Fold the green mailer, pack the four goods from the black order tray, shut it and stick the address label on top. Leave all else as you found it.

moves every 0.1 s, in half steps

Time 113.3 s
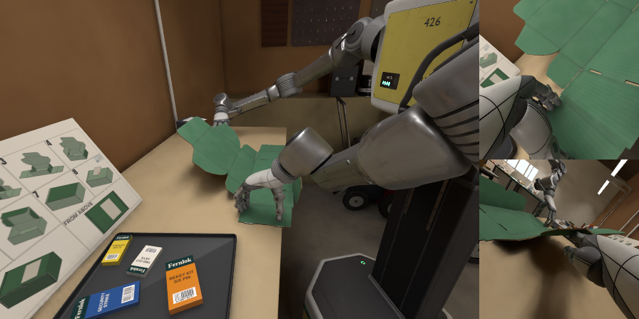C525 R477593496499591459498459409037t531605601i529655605m505662615r481656605e556540535 L510598378499600501586502449085t510501633i525399636m506400634r489399632e547507287

Lt500497501
Li500499500
Lt501496501m501498502
Lm501497502
hold
R503496495 L505522495
R508492490500498500500 Lt501495500
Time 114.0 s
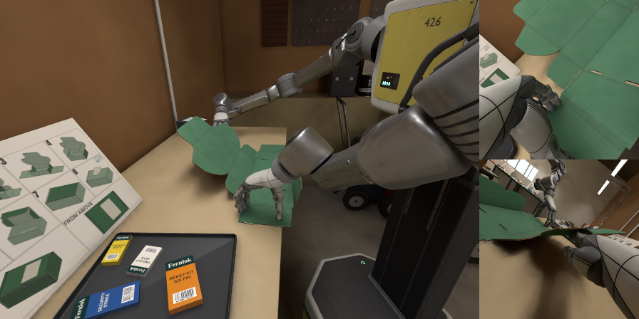C525 R478593496499591459498459409037t531605601i529655604m505662615r481656605e557540535 L510598378499600501586502449085t510500634i525399636m506400635r489399632e547507287

R512488482500496500500
R511486478500494500500 Lm501496502
R512482474500492500500i501500499 L505520497
R512478472500490500500
R512476472500488500500 Lt501495501m501496501
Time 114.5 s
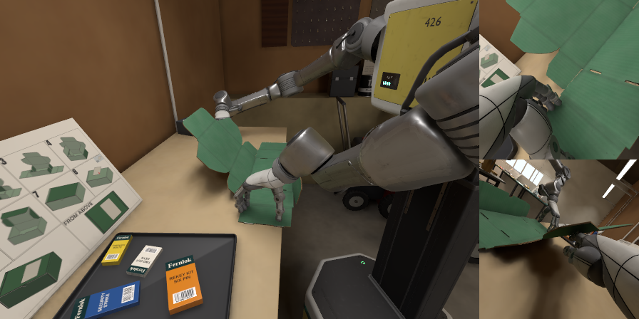C525 R481589490501592460503460409037t531605601i528654605m505662615r481656605e558539536 L510598378498600501586502449085t510500633i525399636m506399636r489399632e547507287

R515476471500490500500i501500501 Lt501494501
R520478474500492500500e507502504
R525478479i501500500
R528478484i502501498
R533480489 Lm501495501
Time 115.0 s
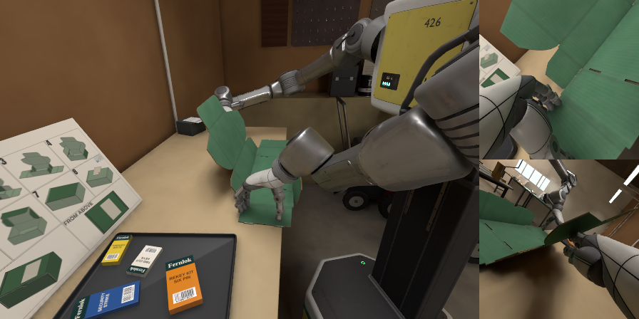C525 R487584485504592460508460409036t531605601i528654606m505662615r481656605e561537539 L510598378498600501586502449085t510500634i525399636m507399635r489399632e547507287

R535484491 Lt501493501
R535486491i501501499
R532488493
R535488491500498500500
R537488492502498500500i502501499
